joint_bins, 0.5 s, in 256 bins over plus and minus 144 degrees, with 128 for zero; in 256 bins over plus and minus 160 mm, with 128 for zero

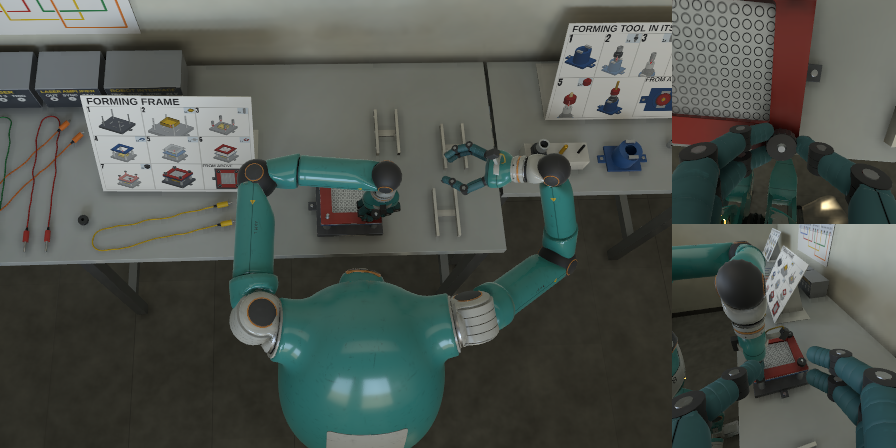R joints 48 60 25 118 -63 91 -109, 399 -217 321, 23 86 -45, 97 -24 4, 40, tips 0 -29 146, 12 28 146, -12 28 146. L joints 106 27 -68 103 -87 95 10, 369 -63 103, -2 0 -100, 4 -100 0, 18, tips 0 18 145, 12 -17 146, -12 -17 146. Torso joints 442. Base. Camera -236 134 1784, 32 -5 -94, -4 -100 4

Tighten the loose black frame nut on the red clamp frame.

128 128 128 128 128 128 128 82 128 128 128 128 128 128 128 128 128 128 128 129 128 128 129 71 6 128 128 128 128 128 128 128 128 128 128 128 128 128
